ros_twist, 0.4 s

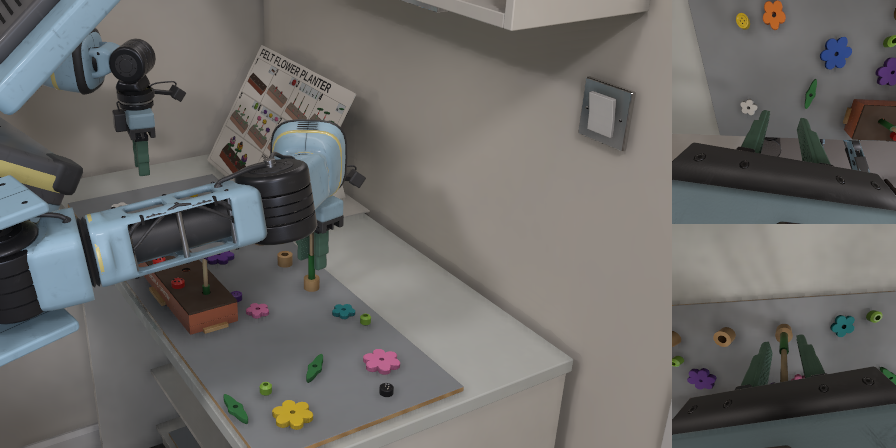R 622 -130 70, 0 0 -100, 0 -100 0, 36. L 530 286 132, 0 0 -100, -34 -94 0, 40. Base. Camera -214 -1161 784, 59 68 -44, 76 -65 1

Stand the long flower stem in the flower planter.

right_twist: {linear: {x: 0.000, y: 0.000, z: 0.000}, angular: {x: 0.00, y: 0.00, z: 0.00}}
right_gripper: {position: 0.000}
left_twist: {linear: {x: 0.000, y: 0.000, z: 0.000}, angular: {x: 0.00, y: 0.00, z: 0.00}}
left_gripper: {position: 0.040}
cmd_vel: {linear: {x: 0.000, y: 0.000}, angular: {z: 0.000}}
